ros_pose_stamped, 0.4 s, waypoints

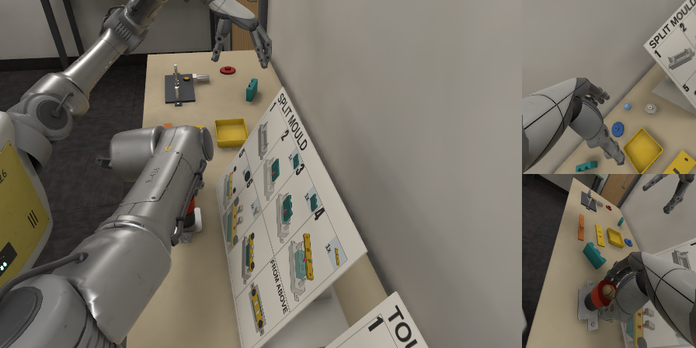R 416 139 76, 1 0 -100, 25 97 1, 49, tips 13 17 134, 27 83 136, 7 82 136, -11 46 60. L 494 460 245, 0 0 -100, -100 0 0, 104, tips 9 10 133, 25 -112 135, 7 -113 135, -11 -113 131. Camera 602 -385 625, -4 75 -66, 100 8 4
right_pose: {position: {x: 0.4159, y: 0.1387, z: 0.0756}, orientation: {x: 0.124, y: 0.992, z: 0.003, w: 0.007}}
right_gripper: {position: 0.0495}
right_thumb: {thumb_x: 0.0130, thumb_y: 0.0168, thumb_z: 0.1342}
right_index: {index_x: 0.0266, index_y: 0.0829, index_z: 0.1356}
right_middle: {middle_x: 0.0067, middle_y: 0.0820, middle_z: 0.1360}
right_ring: {ring_x: -0.0107, ring_y: 0.0461, ring_z: 0.0604}
left_pose: {position: {x: 0.4940, y: 0.4599, z: 0.2449}, orientation: {x: 0.707, y: -0.707, z: 0.000, w: 0.001}}
left_gripper: {position: 0.1037}
left_thumb: {thumb_x: 0.0088, thumb_y: 0.0099, thumb_z: 0.1331}
left_index: {index_x: 0.0249, index_y: -0.1125, index_z: 0.1348}
left_middle: {middle_x: 0.0065, middle_y: -0.1126, middle_z: 0.1353}
left_ring: {ring_x: -0.0114, ring_y: -0.1133, ring_z: 0.1313}

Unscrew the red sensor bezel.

right_pose: {position: {x: 0.4157, y: 0.1385, z: 0.0758}, orientation: {x: 0.125, y: 0.992, z: 0.003, w: 0.006}}
right_gripper: {position: 0.0663}
right_thumb: {thumb_x: 0.0120, thumb_y: 0.0093, thumb_z: 0.1342}
right_index: {index_x: 0.0255, index_y: 0.0919, index_z: 0.1356}
right_middle: {middle_x: 0.0067, middle_y: 0.0925, middle_z: 0.1359}
right_ring: {ring_x: -0.0107, ring_y: 0.0433, ring_z: 0.0691}
left_pose: {position: {x: 0.4938, y: 0.4598, z: 0.2451}, orientation: {x: 0.707, y: -0.707, z: 0.000, w: 0.001}}
